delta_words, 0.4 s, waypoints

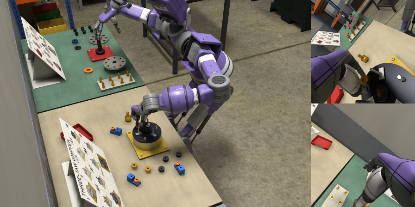R -267 880 1648, 0 100 0, -90 0 -43, 96, tips 15 -12 123, 21 106 124, 4 106 125, -13 107 122. L -106 1121 1205, -22 97 -10, 38 -1 -92, 10, tips 14 -29 124, 16 -64 126, 7 -44 70, -10 -40 61. Base. Camera 1211, -1 64 77, 100 2 0

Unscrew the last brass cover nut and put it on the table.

R right 0 tipaway 0 L away 1 ccw 43 close 10t503480493i504523492m500500495r500499496 B500500500
